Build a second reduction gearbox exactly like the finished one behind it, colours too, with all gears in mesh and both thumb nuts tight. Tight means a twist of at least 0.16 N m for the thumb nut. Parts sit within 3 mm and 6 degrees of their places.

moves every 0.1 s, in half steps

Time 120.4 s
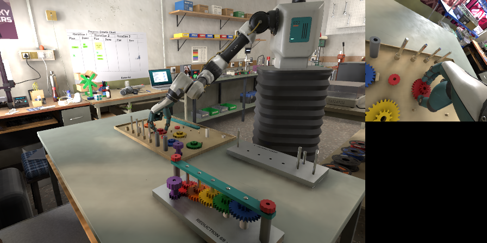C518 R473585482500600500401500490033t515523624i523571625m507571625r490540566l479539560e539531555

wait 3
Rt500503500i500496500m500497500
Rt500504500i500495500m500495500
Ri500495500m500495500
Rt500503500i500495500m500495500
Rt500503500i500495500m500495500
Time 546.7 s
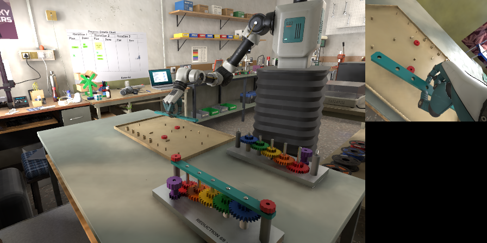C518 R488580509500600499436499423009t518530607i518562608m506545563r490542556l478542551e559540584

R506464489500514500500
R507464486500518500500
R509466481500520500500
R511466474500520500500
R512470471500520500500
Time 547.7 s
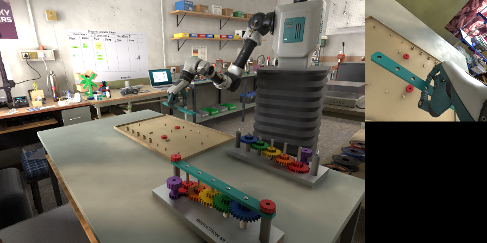C518 R492567496500600499414499449009t518530607i518562608m506545563r490542556l478542551e567546563

R516484465500522500500
R518488465502522499500
R518488465502520499500
R520488464501520502500
R518486465501520502500
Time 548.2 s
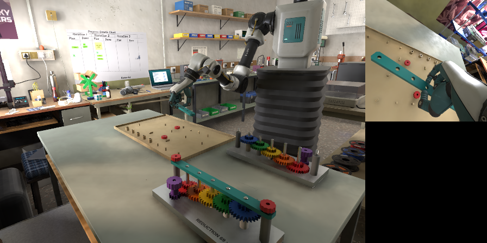C518 R496565487500600500406500466009t518530607i518562608m506545563r490542556l478542551e573546547

R518488465500522500500
R515486468500520500500
R515488468500518500500
R514490471501518502500
R513490475501516502500
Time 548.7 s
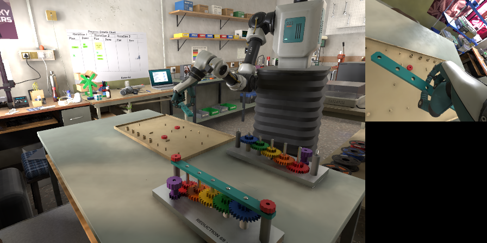C518 R499563479500600500402500482009t518530607i518562608m506545563r490542556l478542551e578543535

R512490478500514500500
R510490483500510500500
R509492485500506500500
R506492489
R505492491
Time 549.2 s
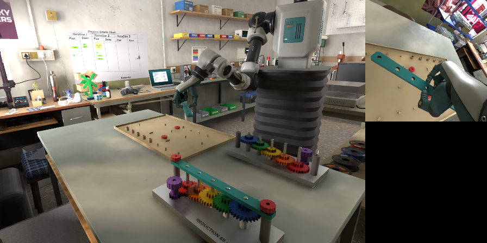C518 R501561474500600500400500490009t518530607i518562608m506545563r490542556l478542551e580541529

hold
R504496498
hold
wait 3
R505496502
hold
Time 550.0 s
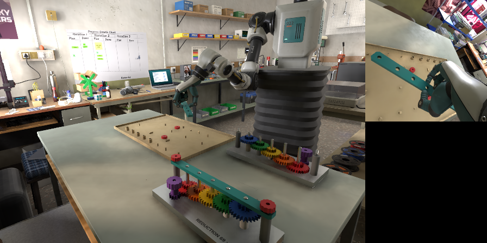C518 R502561474500600500400500490009t518530607i518562608m506545563r490542556l478542551e580541528

hold
hold
B500500501
B500500507
B500500519
B500500533
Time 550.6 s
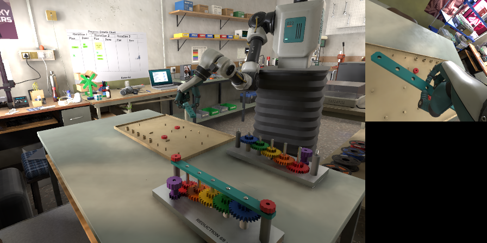C518 R504561469500600500401500486009t518530607i518562608m506545563r490542556l478542551e580541527

R502496499 B500500546
B500500557
B500500566
B500500573
B500500577
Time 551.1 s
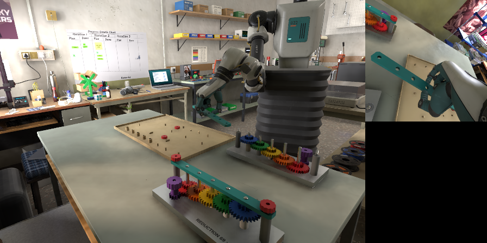C518 R525561439500600500407500464009t518530607i519562608m506545563r490542556l478542551e585541514

B500500577
B500500575
B500500571
B500500563
B500500554
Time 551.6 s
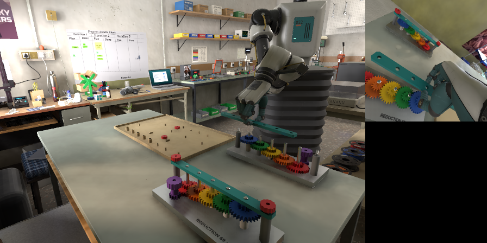C518 R556561413500600500419500442009t518530607i519562608m506545563r490542556l478542551e595541500

B500500543
B500500530
B500500516
hold
hold
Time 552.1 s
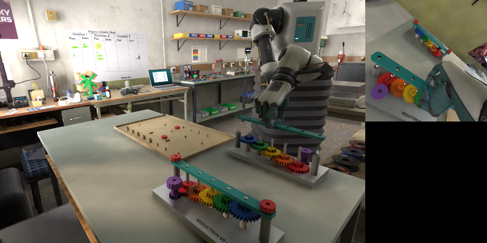C518 R566561406500600500424500436009t518530607i519562608m506545563r490542556l478542551e600541496

B500500500
R503498501
R503502501
R503506501
R503510501498502501500
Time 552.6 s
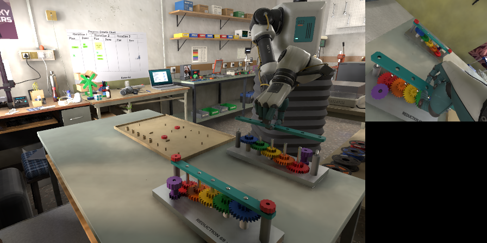C518 R566562406500600500424500436009t518530607i519562608m506545563r490542556l478542551e600541496

R503514501
R503516501
R503516501498500501500
R502514504
R502510504
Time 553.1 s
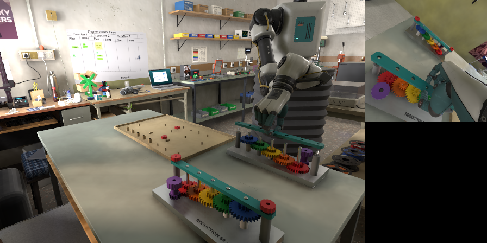C518 R566567406499600499423499436009t518530607i519562608m506545563r490542556l478542551e600542498

R503504501
R503500501
R503498501
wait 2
R501496502
hold
R501498502
R501500502
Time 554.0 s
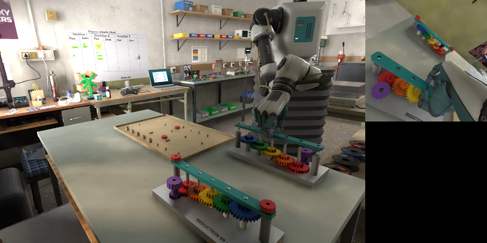C518 R566568406499600499423499436009t518530607i519562608m506545563r490542556l478542551e600543498

R502502504
R503502503
R503502501
R503502501
R503500501
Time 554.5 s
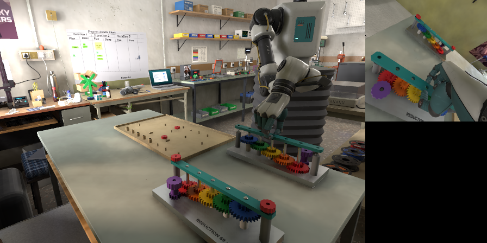C518 R566570406499600499423499436009t518530607i519562608m506545563r490542556l478542551e600543499

R503500501
R503500501
R503500501
hold
hold
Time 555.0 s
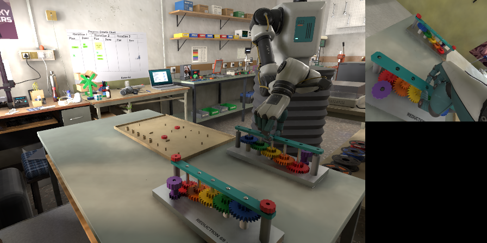C518 R566571406499600499423499436009t518530607i519562608m506545563r490542556l478542551e600543499

hold
R501498502
hold
hold
R501498502
R501500502
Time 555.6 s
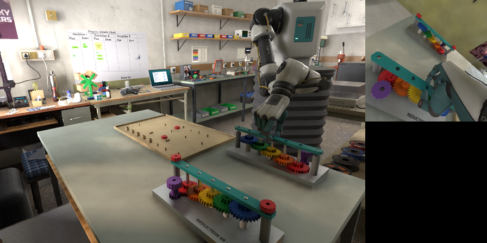C518 R566571406499600499423499436009t518530607i519562608m506545563r490542556l478542551e600543499

R501502502
R501500502
R501500502497502499500
R503500501
R503502501500500500500
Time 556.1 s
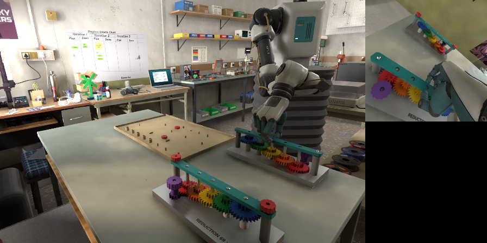C518 R566572406500600498422498437009t518530607i519562608m506545563r490542556l478542551e599543499

R503502501
R503500501
R501500502
hold
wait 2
R502496504t499501499i500497498
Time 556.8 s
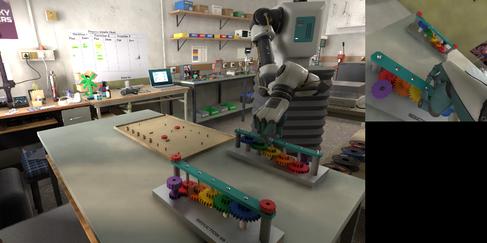C518 R566573406499600499423499436009t518530607i518562608m506545563r490542556l478542551e599543499

R501494502t499500500i500499500
R501494502t500498500i500502500
R501492502t500495500i500504500
R501490502t499491499i499510499m500499503r500499502l500499502
R503484501t499492500m500500506r501497503l500499504
R503478501t499497500i499505500m500500506r500499506l500499503
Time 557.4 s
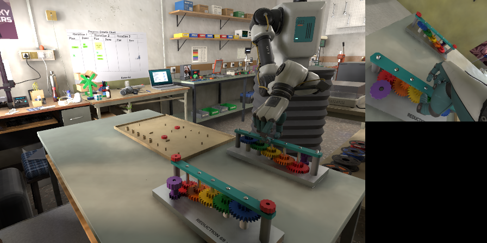C518 R565572406499600499423499437021t517521606i518571608m506544566r490541558l478541553e599543499

R503472503i499501500m500500506l501498503
R502480504m500500505r500499503l501498503
Rm500499504r500500502l501499504
R501496502m500500503r500500502
Rr500500502
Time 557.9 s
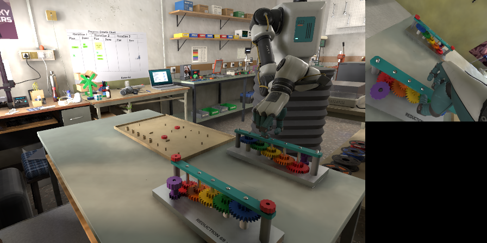C518 R566569406500600499423499437021t517521607i517572608m506543573r490540564l479539558e599543499

Rr500500502l500500501
R502494504r500500502
R496490506
R487482512
R480472519
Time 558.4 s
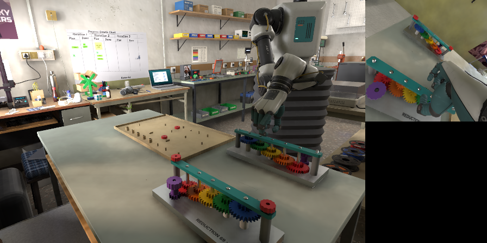C518 R564567408499600499423499437021t517522607i517572608m506544574r490540566l478539559e598543499

R467470529500504500500
R452474537500510500500
R439484547500516500500
R430494557500518500500
R426500563500518500500
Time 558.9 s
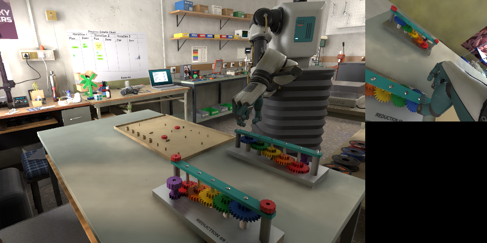C518 R549563419499600498416499445021t517522607i517572608m506544574r490540566l478539559e587546504

R428502566502518499500
R427500565502518499500
R427498560500518500500
R427500554500520500500
R424506553503520501500
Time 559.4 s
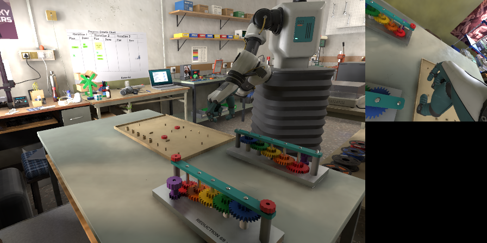C518 R530564434500600499408499460021t517522607i517572608m506544574r490540566l478539559e568546517

R424510551503518501500
R421512550500518500500
R419512551500518500500
R419516551500518500500
R419516551500518500500
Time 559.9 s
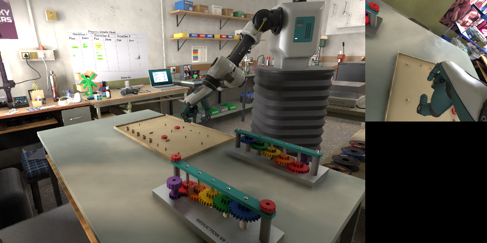C518 R509569447500600499403500475021t517522607i517572608m506544574r490540566l478539559e548538531

R418514549500520500500
R418512547500520500500
R418514547502518499500
R422518543503516501500
R429526538501512502500
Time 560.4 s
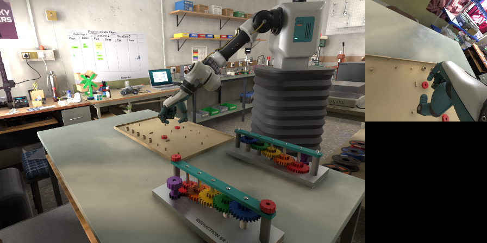C518 R488574459500600500400500491021t517522607i517572608m506544574r490540566l478539559e533526540

R442530533500508500500
R458532528
R473526520
R484522513
R492512508
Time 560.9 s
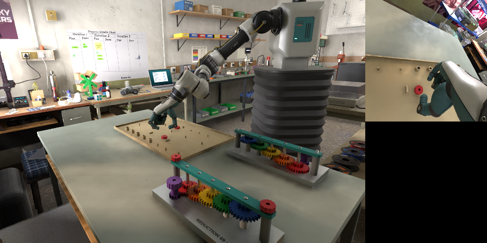C518 R478581464501600500400501493021t517522607i517572608m506544574r490540566l478539559e531523542

hold
hold
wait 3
R501496497
hold
hold
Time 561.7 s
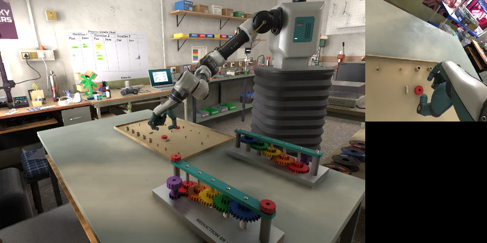C518 R478582464501600500400501493021t517522607i517572608m506544574r490540566l478539559e532524542

R503498501
hold
hold
R502498499501502502500
R502500499501504502500
R504502498500506500500
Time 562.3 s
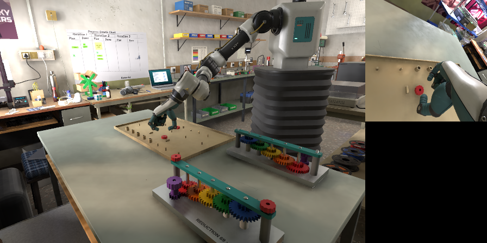C518 R478582464500600500400500495021t517522607i517572608m506544574r490540566l478539559e533525541

R502502499500510500500
R502506499500514500500
R503508501500518500500
R504508498500520500500
R504510498500522500500
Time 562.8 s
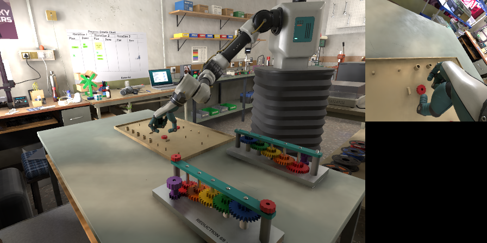C518 R478585464501600500400501509021t517522607i517572608m506544574r490540566l478539559e536529537

R502512499500522500500
R500512500501518502500
R500510500501510502500
R500510500
R500510500
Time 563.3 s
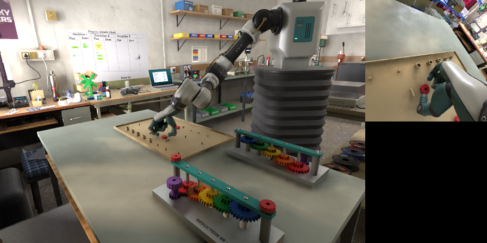C518 R478589463500600500402500520021t517522607i517572608m506544574r490540566l478539559e541532531

R502508499
R503506501
R503504501
R503502501
hold
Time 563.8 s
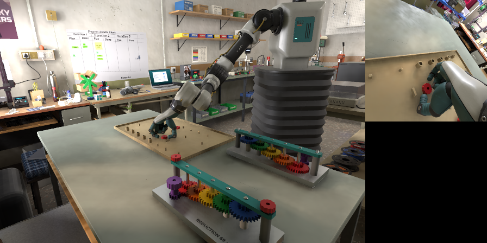C518 R478591463500600500402500520021t517522607i517572608m506544574r490540566l478539559e542533530

hold
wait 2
R505496502
R506494504
hold
hold
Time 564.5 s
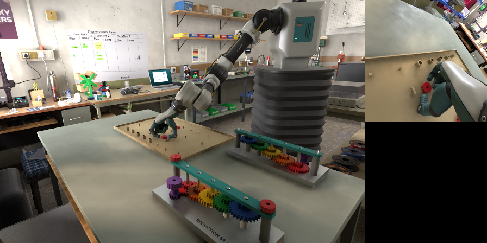C518 R479591464500600500402500520021t517522607i517572608m506544574r490540566l478539559e542533531

hold
Rt501505500i501495500
hold
Ri501495500
Rt500502500i500495500
Ri500495500
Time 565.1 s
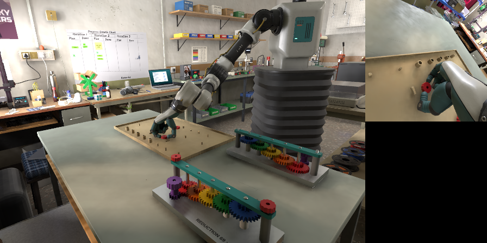C518 R479591464500600500402500520013t517527607i517565608m506544574r490540566l478539559e542533531

Rt500502500i500495500
Rt500500499i500499500
Rt500501499i500498499m500500499r500500499
Rt500503498i501497498m500500497r500500497l501500497
hold
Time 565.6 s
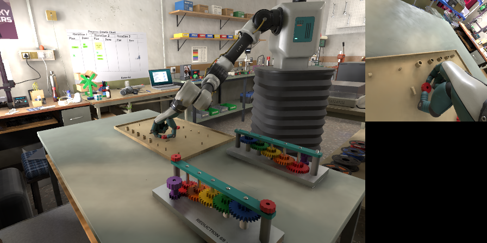C518 R478591464500600500402500520011t517528606i518563607m506544572r490540564l479539558e542533531

Rt501504499i501495498m500500497r500500497
Rt500503499m500500497r500500497l501501497
Rm500500497
Rm500500497r500500497
Rm500500497r500500497l500500498
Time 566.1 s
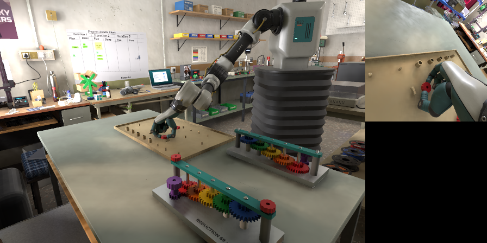C518 R479591464500600500402500520010t518529606i518564608m506544568r490540560l479540554e542533531

hold
Rm500500497r500501498l500501498
hold
R503494501
R504492500m500501499r500501499l500501499
R504488500
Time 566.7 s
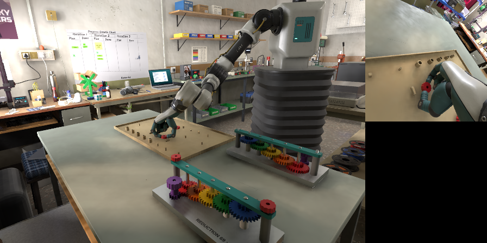C518 R479590464500600500402500520010t518529606i518564608m506544564r490541558l479541552e541533531

R503482501
R501476502r499502499
R501474502
R503474501
R502474499
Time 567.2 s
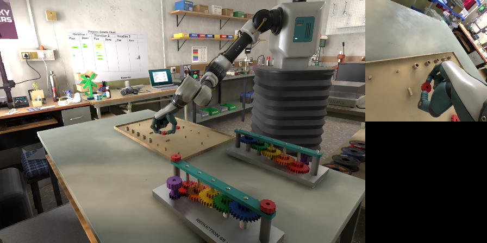C518 R479586464500600500402500520011t518529606i518564608m506545564r490543556l478542551e539531533

R502478499
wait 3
R503496501
hold
hold
R503494501
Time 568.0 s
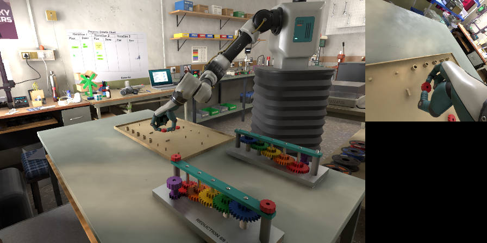C518 R479583464500600500402500520011t518529606i518564608m506545564r490543556l478542551e538530533

R506490500
R507486497
R510482494
R511478491
R514474492
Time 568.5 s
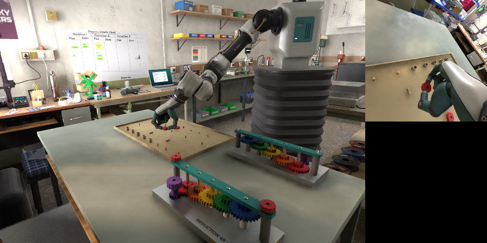C518 R480580463500600500402500520011t518529606i518564608m506545564r490543556l478542551e538530533

R516472491
R518468491
R521466489
R521462489
R523460486
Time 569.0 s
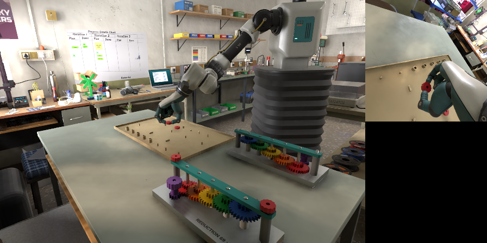C518 R485573460500600500402500520011t518529606i518564608m506545564r490543556l478542551e537529532

R530460483500496500500
R537466480500490500500
R543472478500484500500
R544480475500482500500
R545486473499480498500
